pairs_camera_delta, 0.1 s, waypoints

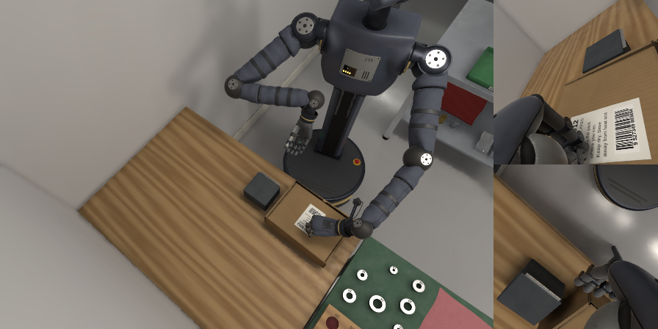R 169 -66 1336, -51 86 2, 25 13 96, 90, tips 15 -6 125, 21 99 126, 4 99 126, -13 100 121, -28 100 105. L 265 246 1303, -17 38 91, 94 33 4, 0, tips 14 -45 122, 22 -52 126, 4 -50 125, -12 -51 122, -28 -52 109. Base. Camera 1386, -5 -44 -89

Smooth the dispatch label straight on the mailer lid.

R: position x=-1 y=+0 z=+0 rotation rx=+0.3 ry=+0.2 rz=+0.0 grip=-1 thumb thumb_x=+0 thumb_y=+0 thumb_z=+0 index index_x=+0 index_y=+0 index_z=+0 middle middle_x=+0 middle_y=+0 middle_z=+0 ring ring_x=+0 ring_y=+0 ring_z=+0 little little_x=+1 little_y=-1 little_z=+1 | L: position x=-5 y=-7 z=+9 rotation rx=+0.4 ry=+0.3 rz=-0.2 grip=+1 thumb thumb_x=+2 thumb_y=-12 thumb_z=-5 index index_x=-1 index_y=+11 index_z=-4 middle middle_x=+0 middle_y=+4 middle_z=-2 ring ring_x=+0 ring_y=+0 ring_z=+0 little little_x=+0 little_y=-1 little_z=+0 | base forward=+0 left=+0 turn_left=+0.0
